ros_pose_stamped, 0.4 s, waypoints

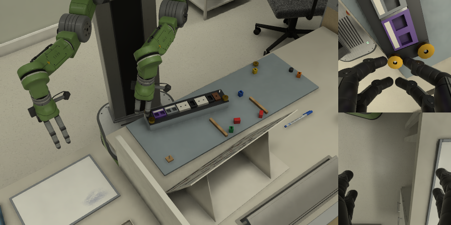R 407 -428 92, 0 0 -100, 97 25 0, 126, tips 18 -74 147, 18 74 147, -18 74 147, -18 -74 147. L 415 -102 67, -6 -12 -99, 91 -42 0, 23, tips 19 20 146, 18 -19 146, -18 -9 144, -18 9 144. Base. Camera 1370 -361 1129, -63 24 -74, 37 93 -2
right_pose: {position: {x: 0.4072, y: -0.4282, z: 0.0919}, orientation: {x: 0.610, y: 0.792, z: 0.001, w: 0.001}}
right_gripper: {position: 0.1261}
right_thumb: {thumb_x: 0.0184, thumb_y: -0.0738, thumb_z: 0.1467}
right_index: {index_x: 0.0184, index_y: 0.0737, index_z: 0.1467}
right_middle: {middle_x: -0.0184, middle_y: 0.0737, middle_z: 0.1467}
right_ring: {ring_x: -0.0184, ring_y: -0.0737, ring_z: 0.1467}
left_pose: {position: {x: 0.4147, y: -0.1025, z: 0.0666}, orientation: {x: 0.840, y: 0.538, z: -0.059, w: 0.035}}
left_gripper: {position: 0.0234}
left_thumb: {thumb_x: 0.0191, thumb_y: 0.0200, thumb_z: 0.1461}
left_index: {index_x: 0.0184, index_y: -0.0194, index_z: 0.1460}
left_middle: {middle_x: -0.0184, middle_y: -0.0093, middle_z: 0.1439}
left_ring: {ring_x: -0.0184, ring_y: 0.0088, ring_z: 0.1436}
base: {forward: 0.0000, left: 0.0000, turn_left: 0.000}

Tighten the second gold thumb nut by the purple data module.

right_pose: {position: {x: 0.4071, y: -0.4276, z: 0.0922}, orientation: {x: 0.610, y: 0.792, z: 0.000, w: 0.003}}
right_index: {index_x: 0.0184, index_y: 0.0736, index_z: 0.1467}
right_middle: {middle_x: -0.0184, middle_y: 0.0736, middle_z: 0.1467}
right_ring: {ring_x: -0.0184, ring_y: -0.0736, ring_z: 0.1467}
left_pose: {position: {x: 0.4228, y: -0.1036, z: 0.0666}, orientation: {x: 0.677, y: 0.733, z: -0.044, w: 0.050}}
left_gripper: {position: 0.0059}
left_thumb: {thumb_x: 0.0183, thumb_y: 0.0126, thumb_z: 0.1442}
left_index: {index_x: 0.0184, index_y: -0.0101, index_z: 0.1435}
left_middle: {middle_x: -0.0184, middle_y: -0.0041, middle_z: 0.1428}
left_ring: {ring_x: -0.0184, ring_y: 0.0040, ring_z: 0.1429}
